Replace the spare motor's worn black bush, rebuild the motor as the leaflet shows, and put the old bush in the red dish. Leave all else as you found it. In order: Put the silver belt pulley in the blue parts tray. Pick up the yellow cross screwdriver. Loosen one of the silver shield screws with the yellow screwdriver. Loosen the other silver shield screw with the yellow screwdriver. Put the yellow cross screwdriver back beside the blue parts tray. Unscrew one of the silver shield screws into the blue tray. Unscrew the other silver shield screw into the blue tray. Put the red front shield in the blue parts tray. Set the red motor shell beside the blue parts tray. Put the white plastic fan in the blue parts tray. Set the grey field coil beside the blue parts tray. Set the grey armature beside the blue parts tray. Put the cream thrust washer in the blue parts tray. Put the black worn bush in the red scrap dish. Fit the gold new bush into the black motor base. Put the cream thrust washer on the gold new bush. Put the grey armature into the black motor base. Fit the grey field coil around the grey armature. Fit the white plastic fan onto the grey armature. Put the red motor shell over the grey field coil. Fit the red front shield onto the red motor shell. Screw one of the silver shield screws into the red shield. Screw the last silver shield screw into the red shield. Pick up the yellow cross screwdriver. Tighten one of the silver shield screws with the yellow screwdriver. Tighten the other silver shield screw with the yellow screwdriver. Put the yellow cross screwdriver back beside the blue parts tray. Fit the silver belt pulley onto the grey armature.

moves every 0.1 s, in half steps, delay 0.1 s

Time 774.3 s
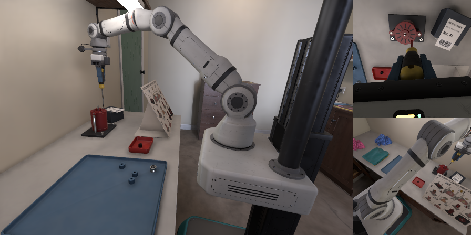C519 R403530468500600501484499599031e486465428

R490498512500460500500
R490498514500460500500
R490500512502460500500
R493500509502460500500
R492498512500462500500
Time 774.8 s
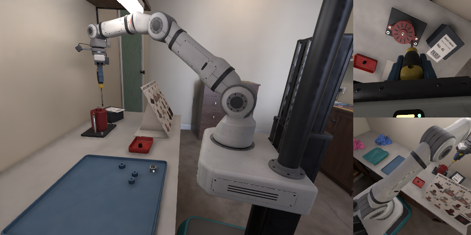C519 R401530472499600501451499587031e484469430

R492498512500466500500
R494500511500472500500
R495498507500476500500
R495500507500480500500
R497500507500484500500
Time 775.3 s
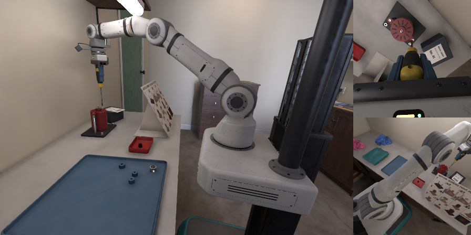C519 R399530474499600500429499571031e481474432

R498500502500488500500
R498498500500492500500
R498498500500494500500
R500500502500496500500
R502500500500496500500
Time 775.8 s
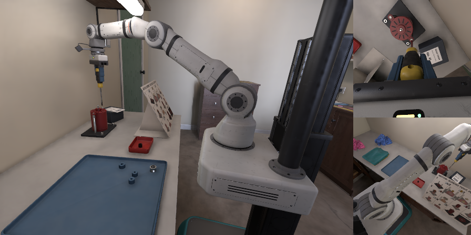C519 R398530475499600500423499564031e481475432

R502500500500496500500
R500498500500496500500
R500500500500496500500
R500500500500496500500
R502500500500496500500
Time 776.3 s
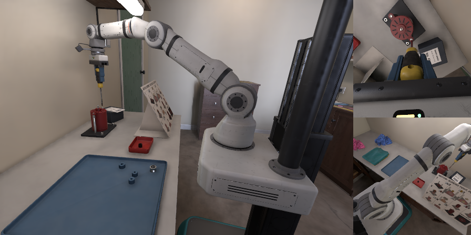C519 R398530475499600500421499562031e481475432

R502500500500496500500
R504500499500496502500
R502500500500496502500
R500500500500496500500
R498500500
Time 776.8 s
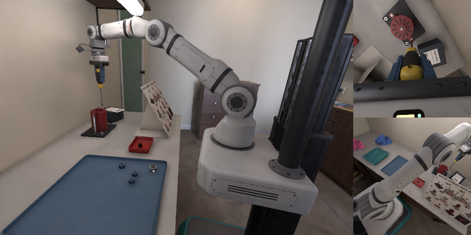C519 R399530475499600500419499559031e481474432

hold
hold
hold
hold
R502500500
R506500499
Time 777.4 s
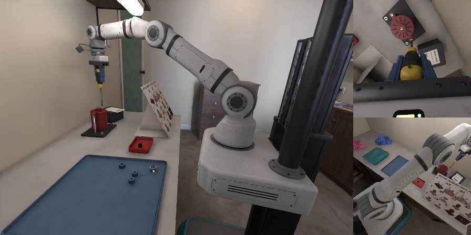C519 R398530475499600500419499558031e481474432

hold
hold
hold
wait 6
R500496500
hold
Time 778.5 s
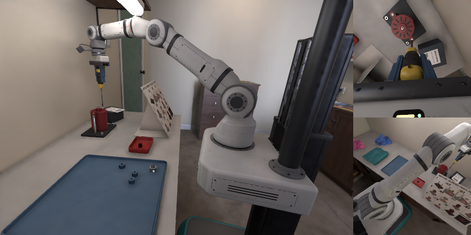C519 R399530475499600500419499558031e482473432

hold
hold
hold
R502498498
hold
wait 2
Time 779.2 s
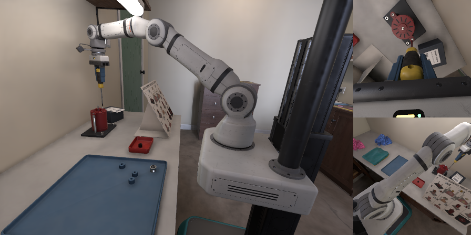C519 R399530475499600500419499558031e482473432

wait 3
R500500500
R500502500
hold
R500502500
R500502500
R502504500
R502504500
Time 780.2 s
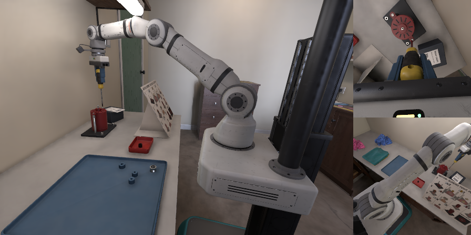C519 R399531475499600500419499558031e482473432

hold
R500502500
R500504500
R500504500
R502504500
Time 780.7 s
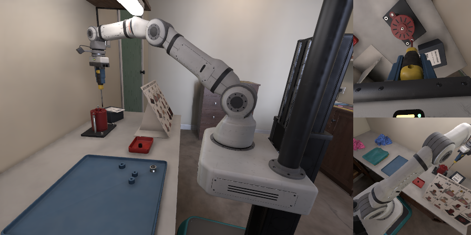C519 R399532475499600500419499558031e482473432

hold
R502504500
hold
hold
R500500500500500500500
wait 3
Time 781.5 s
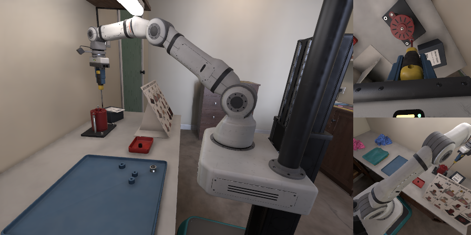C519 R399532475498600501419498558031e482473432

hold
hold
hold
R500502500
hold
R500504500
hold
R500504502
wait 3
R500504500
hold
hold
R500502498
hold
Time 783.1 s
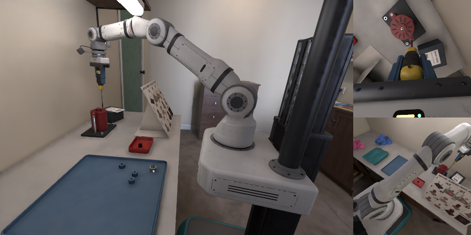C519 R399532475498600501419498558031e482473432

R500504498
hold
hold
R500504500
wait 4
R502504500
hold
R500504500
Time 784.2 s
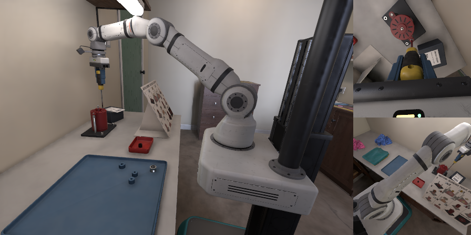C519 R399532475498600501419498558031e482472431

hold
hold
R500504500
hold
R498504502
hold
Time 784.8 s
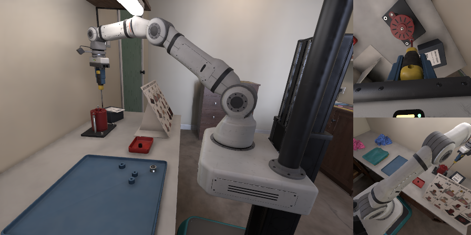C519 R399532475498600501419498558031e482473432

hold
hold
R500504500
hold
R500502500
hold
